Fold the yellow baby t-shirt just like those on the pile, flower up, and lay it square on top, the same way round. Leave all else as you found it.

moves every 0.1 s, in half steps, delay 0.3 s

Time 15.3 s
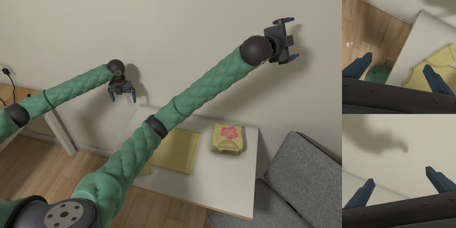C546 R603602435577517561477417551110e480688402 L429717483499600500599501490110e316682425

Re568548439
Re565542438
Re566536436
Re569532432
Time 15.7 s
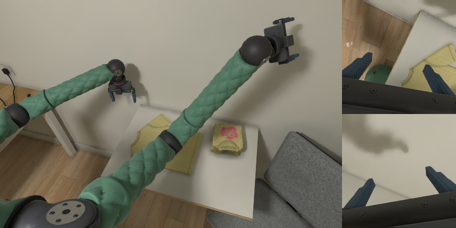C546 R604602435577517561477417551110e495698390 L429717482499600500599501490110e316682425

Re570528430
Re566520431
Re566514430
Re565508432
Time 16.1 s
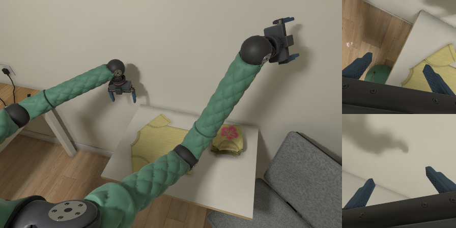C546 R603602435577516561477417551110e510704376 L429717482499600500599501490110e316682425

Re540504455
hold
hold
hold
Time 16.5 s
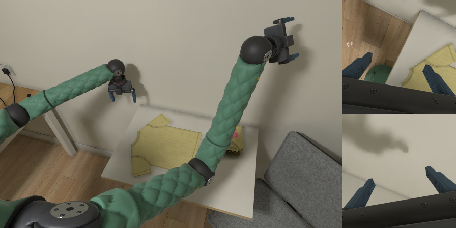C546 R604602435577516561477417551110e523706363 L429717482499600500599501490110e316682425

R496496497
hold
R495496498 L496496497
R491494500 L492496497 B500499499
